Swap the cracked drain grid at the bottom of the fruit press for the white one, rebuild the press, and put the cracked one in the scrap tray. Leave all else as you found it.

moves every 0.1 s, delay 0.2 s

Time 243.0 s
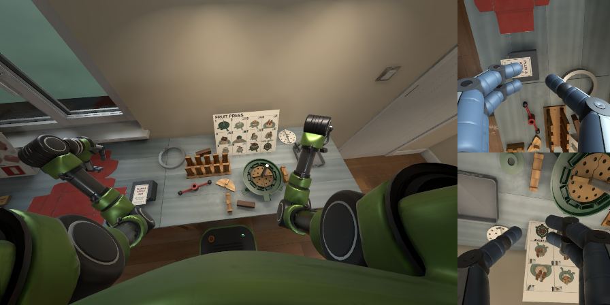C559 R591657357494599513407499462029t500477646i512523647m488522647e560652275 L360648326483598502508500600028t500523645i512478646m488478647e417649263 E494559

R490477519
hold
hold
hold
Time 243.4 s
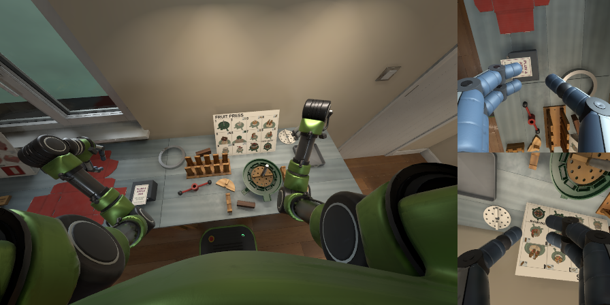C559 R588648365493599516410500457029t500477646i512523647m488522647e561649284 L360648326483598502508500600028t500523645i512478646m488478647e417649262 E494559

hold
hold
hold
B500494504
B499483510
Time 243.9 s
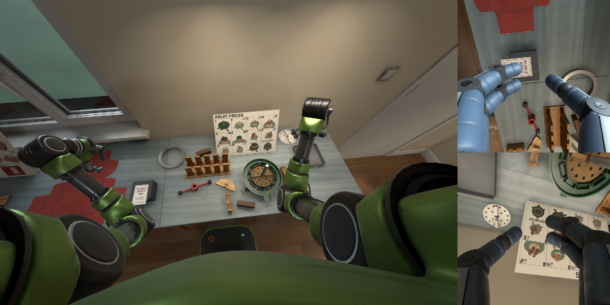C559 R587648365493598516410500457029t500477646i512523647m488522647e561649284 L360648326483598502508500600028t500523645i512478646m488478647e417649263 E494559

B498471518
B497460525
B497450531
B497442536
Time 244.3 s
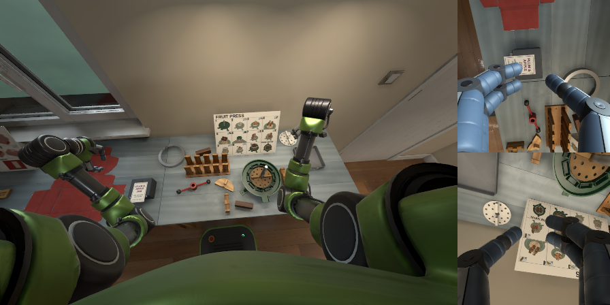C559 R589648365493599516410501457029t500477646i512523647m488522647e564649284 L361649326483599502508500600028t500523645i512478646m488478647e419649263 E494559

B497437539
B497435542
B497434542
B497435541
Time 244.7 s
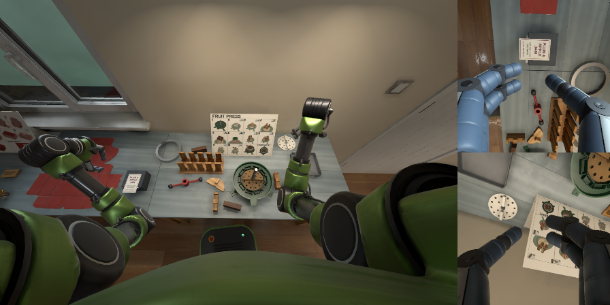C559 R587648366493598516410500457029t500477646i512523647m488522647e561649285 L360648326483598502508500600028t500523645i512478646m488478647e417649263 E494559

B497439538
B497445535
B497454530
B498463523
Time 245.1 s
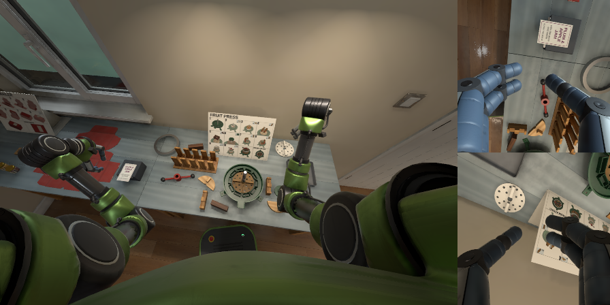C559 R587648365493598516410500457029t500477646i512523647m488522647e560649285 L359648326483598502508500600028t500523645i512478646m488478647e416649263 E494559

B498475516
B499487509
hold
hold
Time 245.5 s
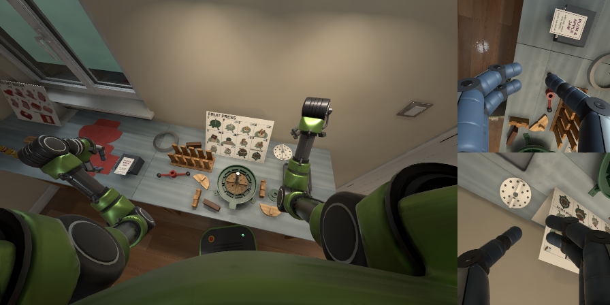C559 R586649365493598516410500457029t500477646i512523647m488522647e559649284 L359648326482598502508500600028t500523645i512478646m488478647e415649262 E494559

hold
hold
hold
hold
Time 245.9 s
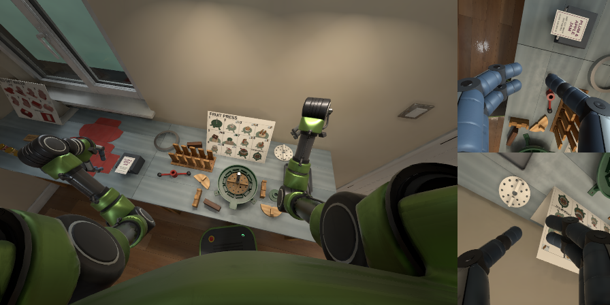C559 R588648365493598516410501457029t500477646i512523647m488522647e562649284 L360649326483599502508500600028t500523645i512478646m488478647e418649263 E494559

hold
hold
hold
R500500499
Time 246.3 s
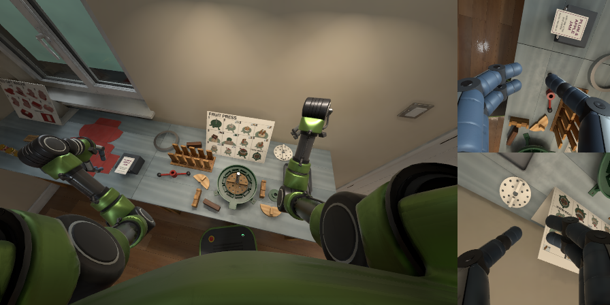C559 R587648365493598516410500457029t500477646i512523647m488522647e561649284 L360648326483598502508500600028t500523645i512478646m488478647e417649263 E494559

R501505499e500506501 L500505499e500506501
R501514499e500514501 L501513499e500514501
R501523499e500522500 L501522499e500523500
R500527499e500527500 L501527499e500527500
